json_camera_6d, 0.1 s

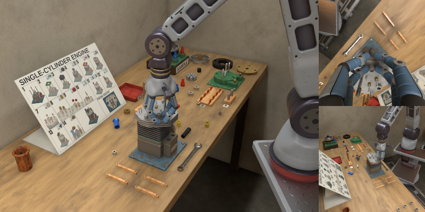R 3 35 1049, 0 86 52, -96 15 -25, 7, tips 18 -11 147, 18 12 146, -18 14 146, -18 -15 147. Base. Camera 761, 0 -86 -52
{"arm": {"position": [0.003, 0.035, 1.049], "rotation": [0.288, 0.497, -0.819, -0.958, 0.149, -0.246], "gripper": 0.007, "thumb": [0.018, -0.011, 0.147], "index": [0.018, 0.012, 0.146], "middle": [-0.018, 0.014, 0.146], "ring": [-0.018, -0.015, 0.147]}, "base": [0.000, 0.000, 0.000]}

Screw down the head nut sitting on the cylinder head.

{"arm": {"position": [-0.005, 0.034, 1.048], "rotation": [-0.187, 0.468, -0.864, -0.982, -0.107, 0.154], "gripper": 0.000, "thumb": [0.018, 0.013, 0.133], "index": [0.018, -0.020, 0.126], "middle": [-0.018, -0.019, 0.126], "ring": [-0.018, 0.019, 0.126]}, "base": [0.000, 0.000, 0.000]}
